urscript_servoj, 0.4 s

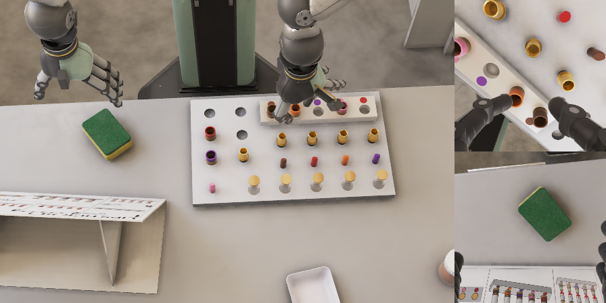R joints -34 142 36 124 -57 27 73, 451 -251 1076, 0 0 -100, 0 100 0, 126, tips 0 -75 145, 23 74 147, 0 74 147, -23 74 147. L joints 118 32 -121 117 -69 16 -58, 460 167 1001, -3 4 -100, 65 -76 -5, 34, tips 0 27 145, 23 -98 133, 0 -25 147, -23 -98 134. Torso joints 763. Base. Camera 1197 31 2255, -46 0 -89, 3 100 -2
servoj([-0.5876, 2.4781, 0.6264, 2.1581, -0.9892, 0.4794, 1.2762]) # right
rq_move(0) # right
set_thumb([0.000, -0.075, 0.145]) # right
set_index([0.023, 0.074, 0.147]) # right
set_middle([0.000, 0.074, 0.147]) # right
set_ring([-0.023, 0.074, 0.147]) # right
servoj([2.0682, 0.5591, -2.1062, 2.0462, -1.2019, 0.2815, -1.0144]) # left
rq_move(187) # left
set_thumb([0.000, 0.027, 0.145]) # left
set_index([0.023, -0.098, 0.133]) # left
set_middle([0.000, -0.025, 0.147]) # left
set_ring([-0.023, -0.098, 0.134]) # left
set_torso([0.763])
set_base([0.000, 0.000, 0.0000])

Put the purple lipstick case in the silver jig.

servoj([-0.5863, 2.4766, 0.6263, 2.1596, -0.9892, 0.4795, 1.2762]) # right
servoj([1.9705, 0.3031, -2.0391, 1.8173, -1.1904, 0.3143, -0.9570]) # left
rq_move(186) # left
set_index([0.023, -0.103, 0.129]) # left
set_ring([-0.023, -0.103, 0.129]) # left
set_base([0.000, 0.000, 0.0001])
